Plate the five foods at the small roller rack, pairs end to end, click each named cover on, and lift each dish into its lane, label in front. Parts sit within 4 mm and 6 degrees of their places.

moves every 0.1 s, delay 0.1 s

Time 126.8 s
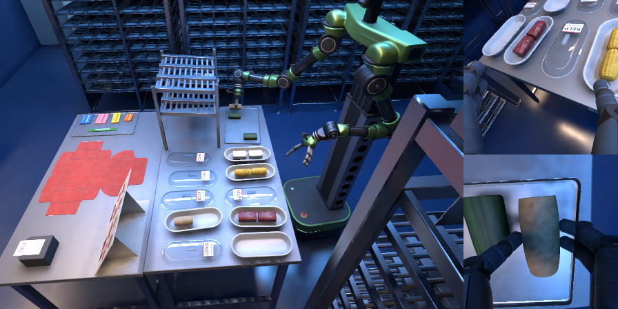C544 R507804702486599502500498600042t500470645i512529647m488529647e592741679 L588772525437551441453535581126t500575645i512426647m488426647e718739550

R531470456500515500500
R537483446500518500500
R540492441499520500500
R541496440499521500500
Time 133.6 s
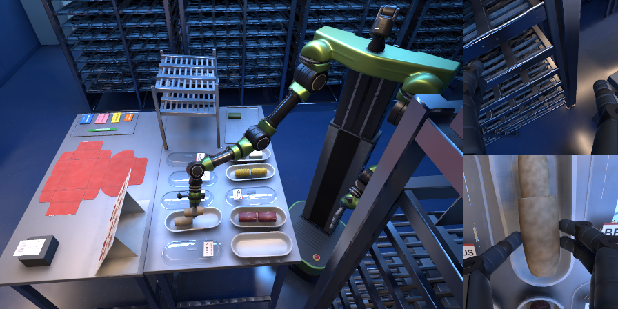C544 R453798457486599499485499599042t500470645i512529647m488529647e532729517 L629772417485551415413535536126t500575645i512426647m488426647e717739515

R516504501500501500500
R528510502
R534516503
R530525503
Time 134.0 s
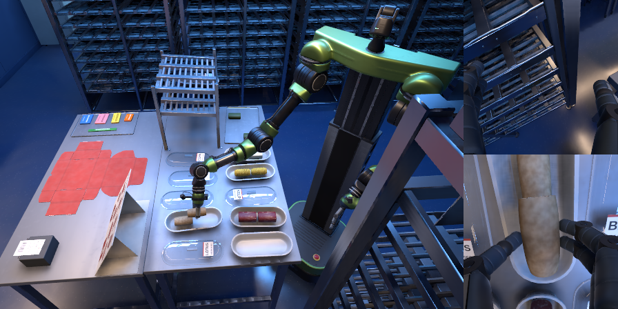C544 R460801457486599499486499599042t500470645i512529647m488529647e539735519 L629772417485551415413535536126t500575645i512426647m488426647e717739515

R520532502
R510531501
R504526500
R501515500
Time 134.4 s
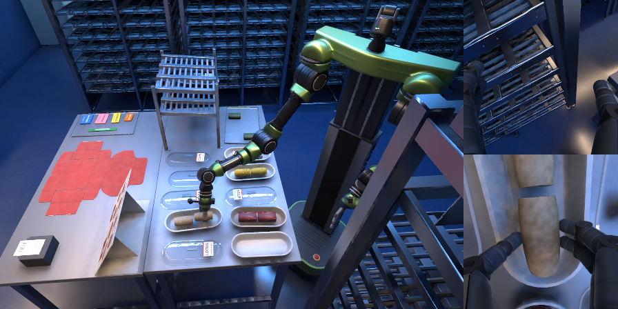C544 R464811458486599499486499599042t500470645i512529647m488529647e542738520 L629772417485551415413535536126t500575645i512426647m488426647e717739515

hold
R501501501
hold
hold
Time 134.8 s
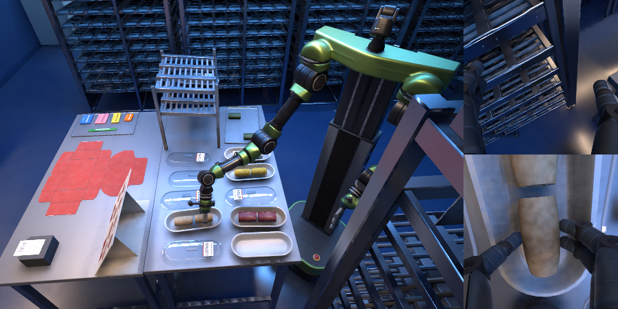C544 R464813458486599499486499599042t500470645i512529647m488529647e541737520 L629772417485551415413535536126t500575645i512426647m488426647e717739515

hold
R500501501
R500502501
R500502501
R500502501t500505499i500494498m500494498
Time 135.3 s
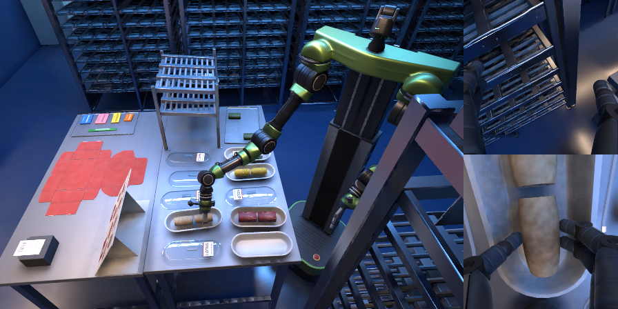C544 R464814458486599499485499599042t500470645i512529647m488529647e541737520 L629772417485551415413535536126t500575645i512426647m488426647e717739515

Rt500502500i500498500m500498500
Rt500499500i500501500m500501500
Rt500498500i500503500m500503500
Rt500497500i500504500m500504500
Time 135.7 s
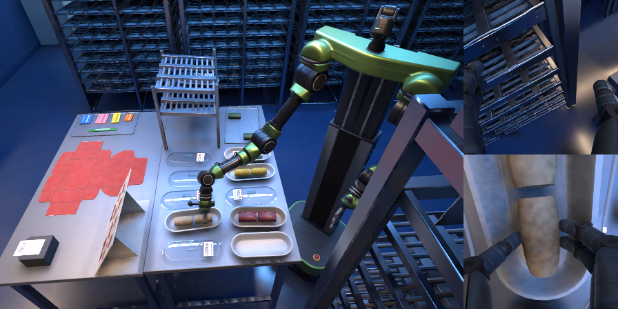C544 R464814458486599499486499599044t500469645i512530647m488530647e540737520 L629772417485551415413534536126t500575645i512426647m488426647e717739515

Rt500497500i500504500m500504500
Rt500497500
Rt500498500i500502500m500502500
hold
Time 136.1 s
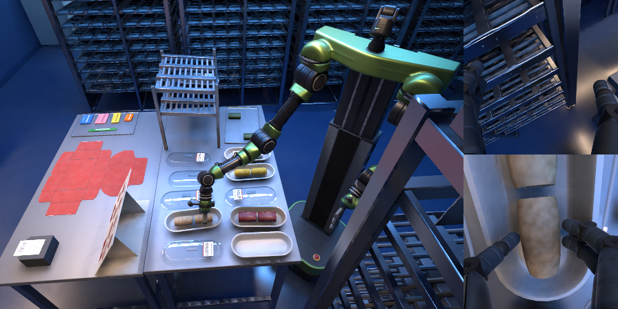C544 R464814458486599499486499599052t500465645i512534647m488534647e540737520 L629772417485551415413535536126t500575645i512426647m488426647e717739515

Rm500501500
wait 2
R501491501
R502481501t500496500i500504500m500504500
R505468504500499501500t500494500i500506500m500506500
R511459508501497501500m500505500
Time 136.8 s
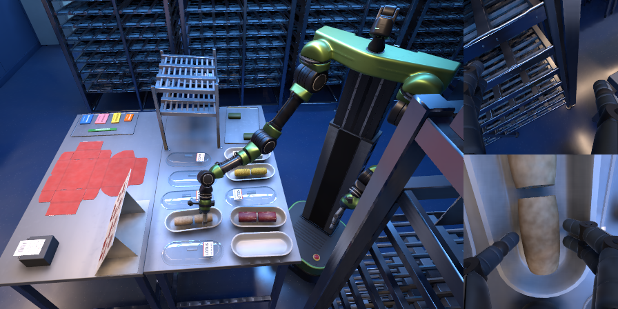C544 R464811458486599499485499599056t500463645i512536647m488536647e542738521 L629772417485551415413535536126t500575645i512426647m488426647e717739515

R523463518501494501500
R535473529501490500500
R545486538500488499500
R549494542500487499500
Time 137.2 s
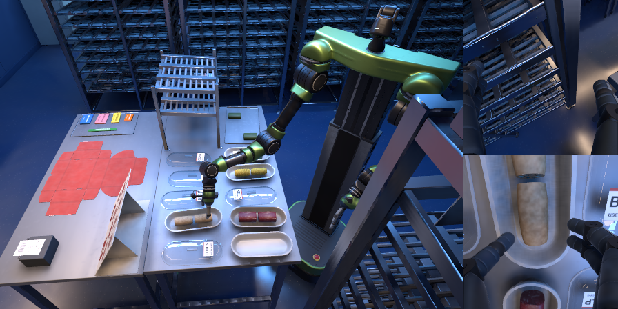C544 R472800464485599499478498598063t500459645i512540647m488540647e552746528 L629772417485551415413535536126t500575645i512426647m488426647e717739515

R551499543500486500500
R551501543501486500500
R549501541501486500500
R545501538501488499500
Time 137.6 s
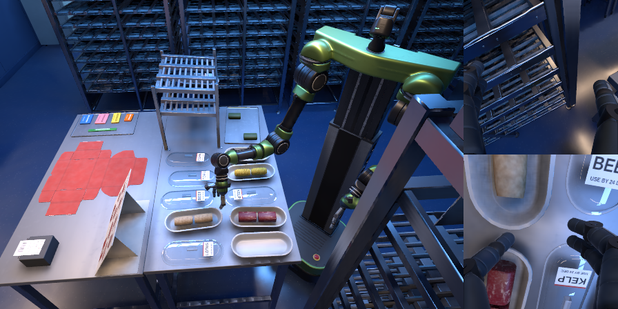C544 R488800477485599496464498593064t500459645i512540647m488540647e567754538 L629772417485551415413535536126t500575645i512426647m488426647e717739515

R537501530501490499500
R528501522500492499500
R516501514
hold
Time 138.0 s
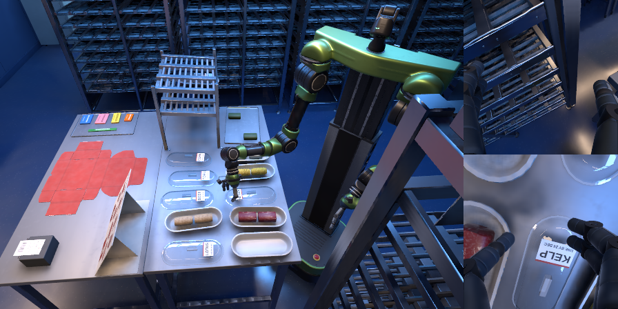C544 R500800487486599495453498588064t500459645i512540647m488540647e576757543 L629772417485551415413534536126t500575645i512426647m488426647e717739515

hold
hold
hold
R501499500 B498499498
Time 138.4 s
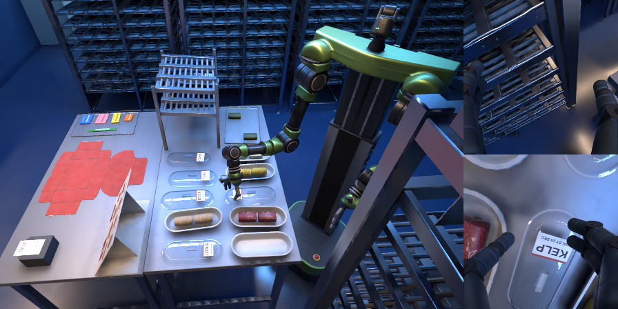C544 R500800488486599495453498588064t500459645i512540647m488540647e576757544 L629772417485551415413535536126t500575645i512426647m488426647e717739515

B492494491
B482488481
B473482471
B464477462
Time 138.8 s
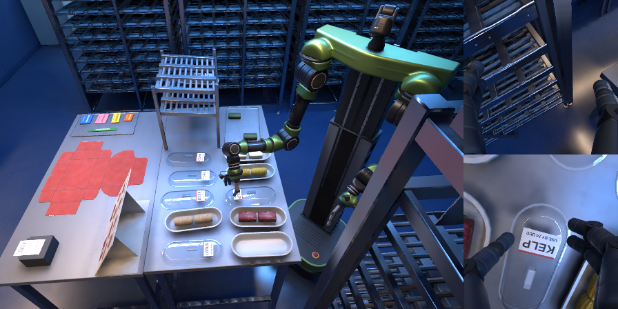C544 R499800502486599496457498590064t500459645i512540647m488540647e579757555 L624773425481551416415534540126t500575645i512426647m488426647e718739520

R501499505 B457472455
R501499502500500500500 B451468449
B447466444
B444465441
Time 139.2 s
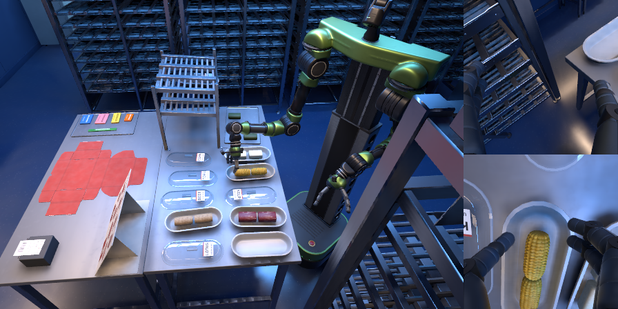C544 R502800550486599498471498596064t500459645i512540647m488540647e588757589 L614772455468551420422535552126t500575645i512426647m488426647e720739533

R501500500 B444465441
B445466442
B447467444
B452469448
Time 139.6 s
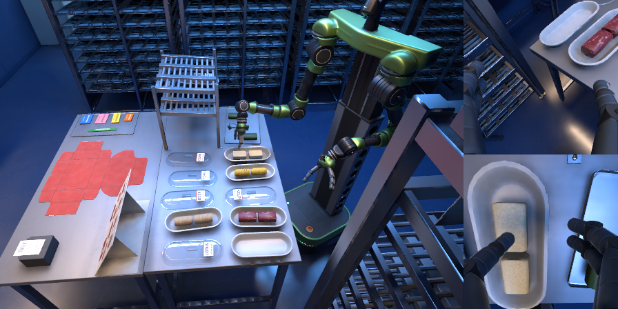C544 R514800603486599500488498599064t500459645i512540647m488540647e605757626 L607772489455550426432535565126t500575645i512426647m488426647e725739548

B458473455
B465478463
B473483472
B483488481
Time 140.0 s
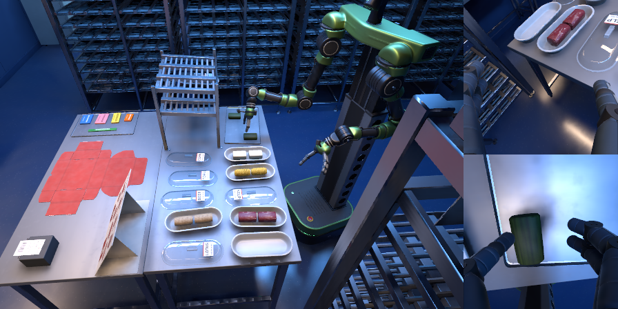C544 R527800636486599502500498600064t500459645i512540647m488540647e620757648 L607772513447550432440535572126t500575645i512426647m488426647e730739557

B492494491
hold
hold
hold
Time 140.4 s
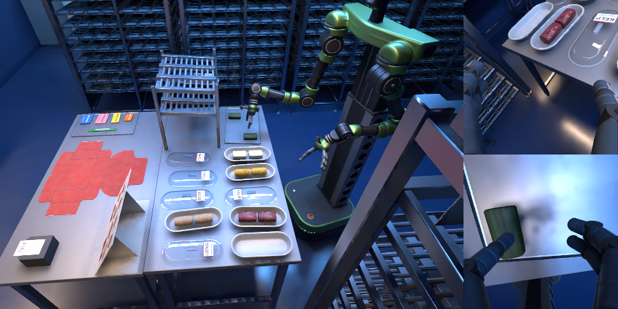C544 R529800640486599502501498600064t500459645i512540647m488540647e622757651 L606772515446551433442535574126t500575645i512426647m488426647e731739558

hold
hold
R497499509
R491500517
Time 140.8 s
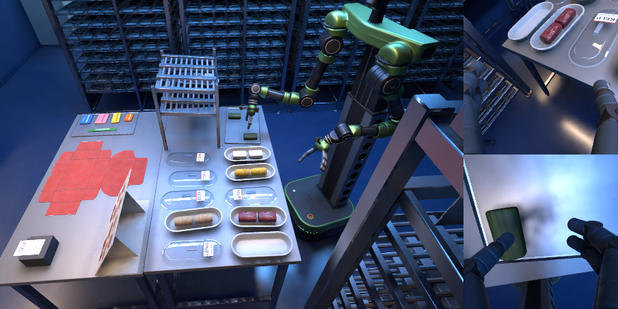C544 R529800640486599502501498600064t500459645i512540647m488540647e622757651 L606772515446551433442534574126t500575645i512426647m488426647e731739558

R481500531
R474500542
R469500552
R466500557
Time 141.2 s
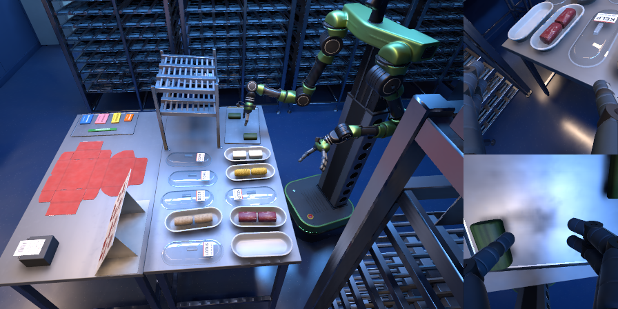C544 R521801652486599502501498600064t500459645i512540647m488540647e614755655 L606772515446551433442534574126t500575645i512426647m488426647e731739558

R465500560
R465499560
R467499558
R469499554500501500500
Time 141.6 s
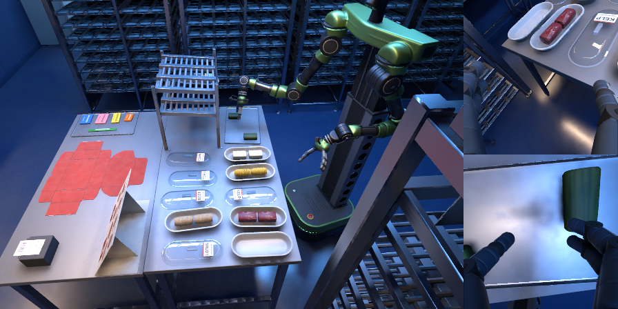C544 R508801674486599502501498600064t500459645i512540647m488540647e600749663 L606772515446551433442535574126t500575645i512426647m488426647e731739558

R475499544
R482498533
R490498519
R496498510
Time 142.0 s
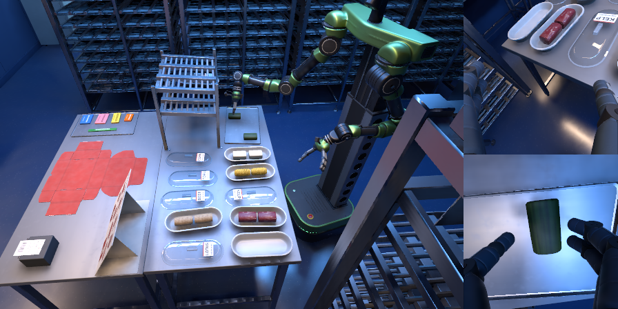C544 R502801684487599502502499600064t500459645i512540647m488540647e591743669 L606772515446551433442535574126t500575645i512426647m488426647e731739558

hold
hold
R501499499
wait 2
R505506498500499500500
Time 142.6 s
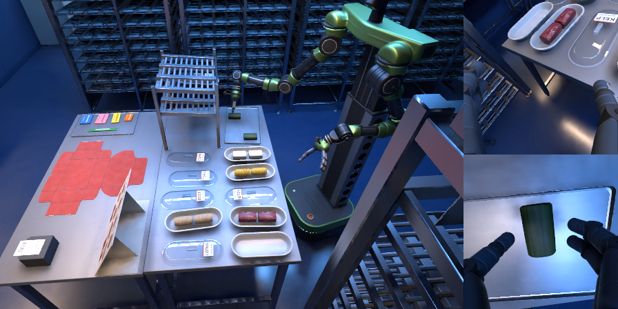C544 R502801685486599502502498600064t500459645i512540647m488540647e590742670 L606772515446551433442535574126t500575645i512426647m488426647e731739558

R509514497500498501500
R511527496
R509534496500498501500
R506533497
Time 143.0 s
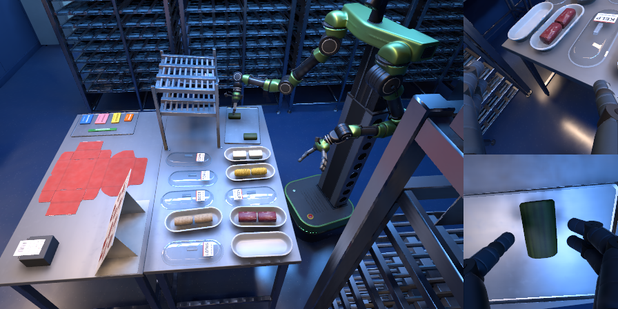C544 R504807684486599502501498600064t500459645i512540647m488540647e592744669 L606772515446551433442535574126t500575645i512426647m488426647e731739558

R504527498
R502516499
R502508500
hold
